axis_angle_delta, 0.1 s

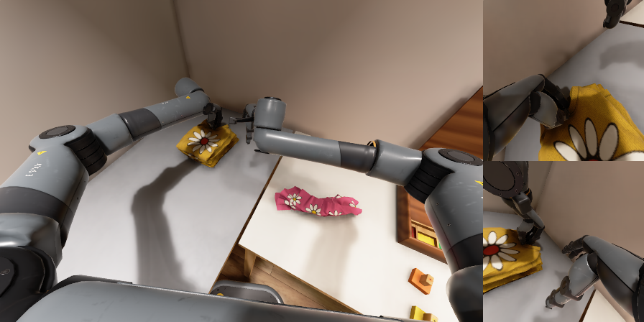R 638 39 929, 18 17 -97, 97 12 20, 94, tips 17 -8 123, 29 102 125, 6 102 125, -18 102 121. L 725 189 848, -9 3 -100, -93 34 10, 0, tips 17 -41 121, 24 -57 123, 6 -58 124, -13 -56 121. Base. Camera 126 8 1371, 62 7 -78, 11 -99 0

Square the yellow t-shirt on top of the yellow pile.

right position: 0.0 0.0 0.0; gripper: 9.4; thumb: 0.0 0.0 0.0; index: 0.0 0.0 0.0; middle: 0.0 0.0 0.0; ring: 0.0 0.1 0.0
left position: 0.0 0.0 0.1; thumb: 0.0 -0.2 -0.1; index: 0.0 0.2 0.0; middle: 0.0 0.2 -0.1; ring: 0.0 0.2 0.0
base: 0.0 0.0 0.0
